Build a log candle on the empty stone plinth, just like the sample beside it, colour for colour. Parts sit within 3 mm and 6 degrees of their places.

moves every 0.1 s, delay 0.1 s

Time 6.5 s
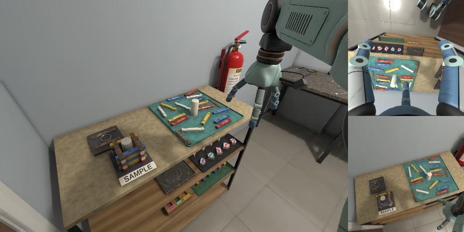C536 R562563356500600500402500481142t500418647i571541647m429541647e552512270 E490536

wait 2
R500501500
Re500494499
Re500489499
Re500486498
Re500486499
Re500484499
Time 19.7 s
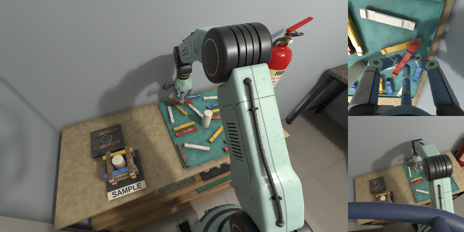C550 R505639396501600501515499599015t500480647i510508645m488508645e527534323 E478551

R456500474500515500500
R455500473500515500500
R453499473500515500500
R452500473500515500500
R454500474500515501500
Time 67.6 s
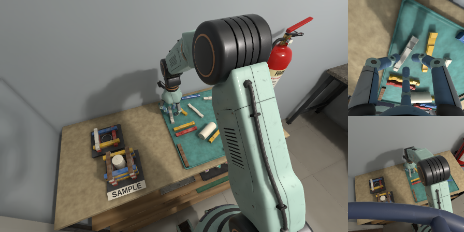C550 R497643383500600500598500521030t500477647i520511646m480511647e523529318 E478551

R500507499
R500511499
R501512500
R501510500
R500506500
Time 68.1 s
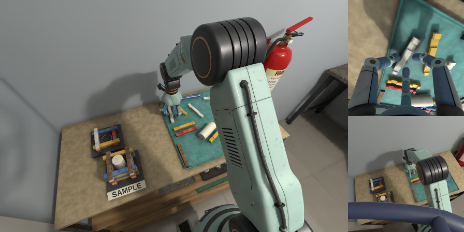C550 R497648383501600499598500521034t500475647i521512646m478512647e523532320 E478551

R500503500
hold
hold
Rt500506500i496498500m504498500
hold
Rt500506500i496498500m504498500
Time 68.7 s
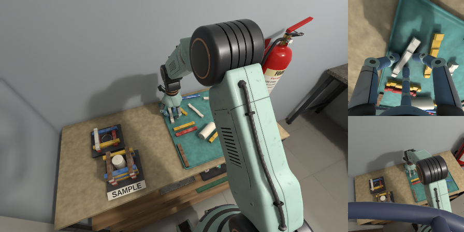C550 R497649383501600499598500521030t500478647i520512647m480512647e522532320 E478551

Rt500506500i496497500m504497500
Rt500501500i496497500m504497500
Ri496497500m500499500
R500500500t500500499i495496499
R500498500t500506498i497498498m504497498
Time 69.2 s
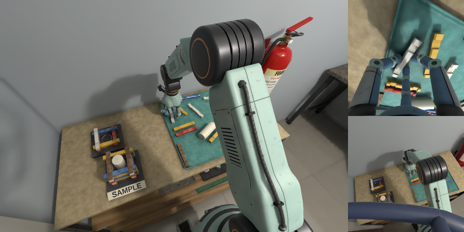C550 R497649383501600500598500521023t500480648i515509647m483510647e522532320 E478551

R499493500t500510496i495496496m509495496
R497485499i496497497
R493478497i496495497m506495497
R483475492500499501500t500507497m501494498
R472478487500497501500i498495499m499494499
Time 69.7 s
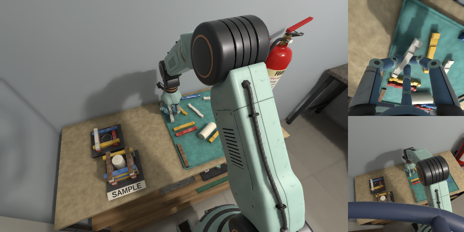C550 R493640381500600500598500521016t500482647i512509645m489509645e522528315 E478551

R463484481499497501500
R458490478499497501500
R455494477499497502500t500508497i500494499
R455497477499496502500
R454500476500496502500
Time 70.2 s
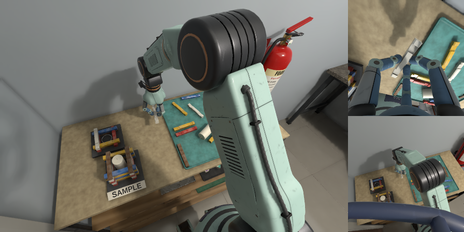C550 R473635370498600499596502527017t500481647i512509645m488509645e514526309 E478551

R455501477500497502500
R456501476499497502500i501495499m499495500
R456502477499497502500
R456503478499497502500
R456504479499496502500
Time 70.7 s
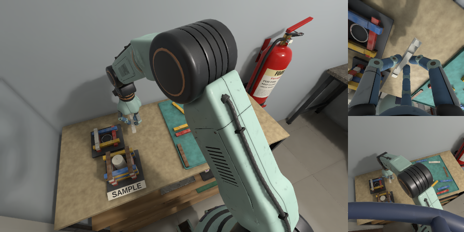C550 R449635357496600498594505533017t500481647i512509645m488508646e503530305 E478551

R462506481
R471507484500498501500
R483508490500498501500
R492509495
hold
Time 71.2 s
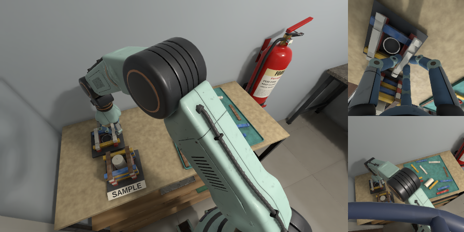C550 R433639349494600497593506537017t500481647i512509645m488508646e496534304 E478551

R499502500500500501500
hold
Rt500510496
hold
hold
R500501500499499499500
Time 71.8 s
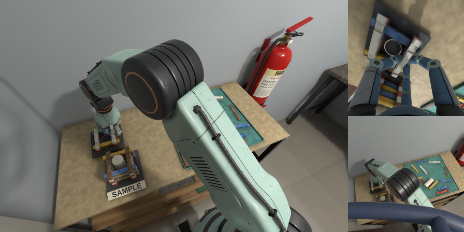C550 R432640349494600497593507537017t500481647i512509645m488509646e496535304 E478551

R500503500
R500504500
R500505500
R500505500
hold
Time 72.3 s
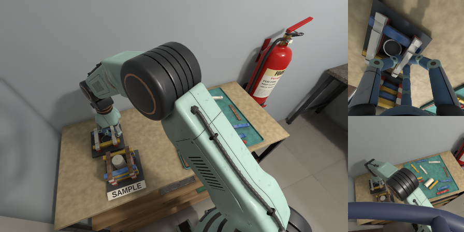C550 R432642349494600496592507538017t500481647i513509645m488509646e495536305 E478551

hold
hold
Rt500505498i500497499m500497499
R500501500t500501500i499500500m501500500
Rt500498500i502501500m498501500
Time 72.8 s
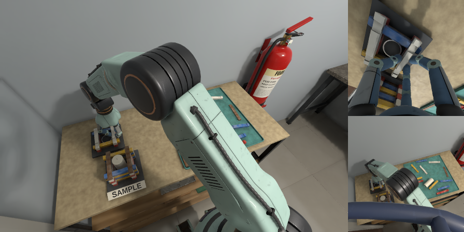C550 R432643349494600496592507538018t500480648i512509645m488509646e495536305 E478551

R500499501t500496499i504502500m496502500
R500497501t500495499i507502500m493503500
R501494501i507502501m493502501
R502489501t500499500i504501501
R505485503t500501500
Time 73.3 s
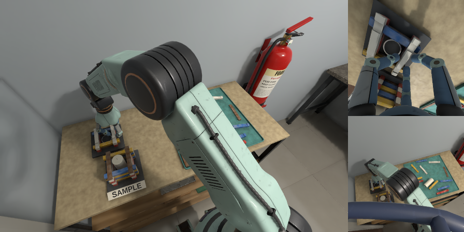C550 R433640349494600496592507538030t500475647i519512646m481512646e496535304 E478551

R516485509500498500500
R528487517500497499500
R537491523501496499500i501500500
R543495526501495499500
R545498526501494499500
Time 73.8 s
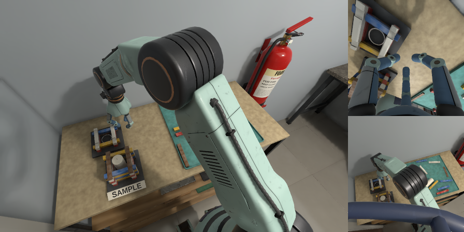C550 R449634359495600497590506544031t500477647i520512646m480512646e505529306 E478551

R545499527501494499500
R546499528501494499500
R546500528501494498500
R544500527501495498500
R544500526501495499500
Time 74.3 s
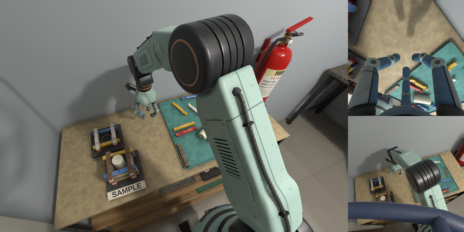C550 R473634374497600498584503553031t500477647i520512646m480512646e515528312 E478551

R546499527501495499500
R547499526501494498500
R545503526501494498500
R544508526501495498500
R538514522501495499500
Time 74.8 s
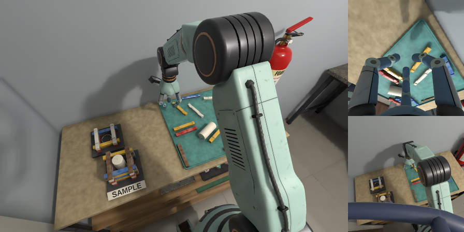C550 R498635389499600499578501562031t500477647i520512646m480512646e525529318 E478551

R531518518501496499500
R519518510501497499500
R508516504
R502509501
hold
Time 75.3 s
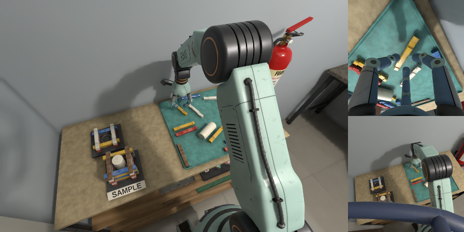C550 R508643394500600500575500566031t500477647i520512646m480512646e528534323 E478551

hold
hold
R500503500t500498500i501501500m498501500
R501507500
R502511500t500499500
R502511500
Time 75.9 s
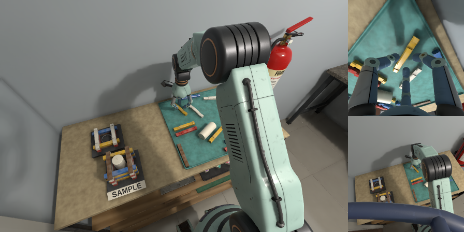C550 R508646394500600500575500566034t500475647i521512646m479513646e528535324 E478551

R500509501
R499507501
hold
hold
hold
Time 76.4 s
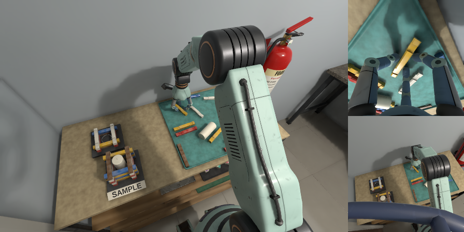C550 R508649394500600500575500566034t500475647i521513646m479513646e527536325 E478551

R500501500t500505500i496498500m504497500
R500502500
Rt500505500i496498500
Rt500505500i496498500m504498500
Rt500501500i496497500m504498500
Ri496497500m500500499
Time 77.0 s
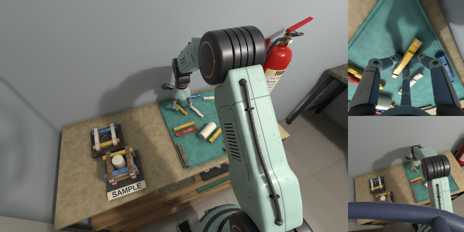C550 R508649394500600500575500566023t500481647i517510647m483510647e527537326 E478551

Ri496497500m499500500
Rt500503499i499499499m502498499
R500497500t500507497i496497497m507496497
R500493500t500508497i494496496m508495497
R498483499499498499500i494495497
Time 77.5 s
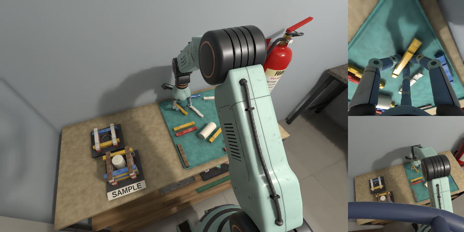C550 R508647394500600500575500566017t500481647i512509645m488509645e528536325 E478551

R494475497499495499500
R483471493499490500500i498495499m501496499
R471474488499486500500i500496499
R461480484499484500500
R454487481499483500500
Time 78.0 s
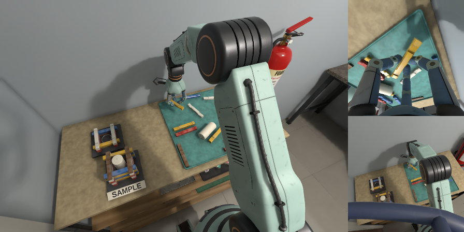C550 R496635389501600499561500580015t500482647i511508645m489508645e524530319 E478551

R451493481499482500500
R452498481498482500500i500495499m500495499
R453500480498482500500
R455500480499483501500
R454500478499483501500
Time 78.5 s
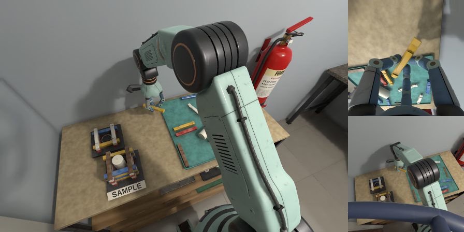C550 R470633378502600497531502595015t500481647i511508645m489508645e512532314 E478551

R452500478498482501500m499495500
R452500479498482501500
R452499480498482501500
R453500481499482501500i498497498m503497498
R452501481499482501500
